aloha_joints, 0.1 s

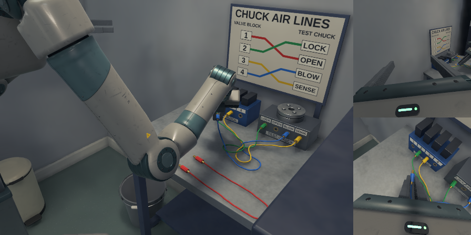R joints 14 20 -6 99 38 -80 -26, 641 -257 90, 44 34 -83, 60 -80 -1, 14. L joints -4 26 20 123 -102 50 -38, 589 321 365, 84 -54 -7, -54 -84 -2, 128. Torso joints 902. Base. Camera -135 -795 629, 62 61 -50, 69 -72 -2
[-0.062, 0.457, 0.346, 2.153, -1.780, 0.870, -0.656, 1.00, 0.247, 0.350, -0.098, 1.735, 0.660, -1.405, -0.452, 0.11, 0.902, 0.000, 0.000, 0.000]

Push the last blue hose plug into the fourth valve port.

[-0.062, 0.457, 0.346, 2.152, -1.779, 0.870, -0.656, 1.00, 0.262, 0.285, -0.076, 1.728, 0.483, -1.395, -0.278, 0.00, 0.902, 0.000, 0.000, 0.000]
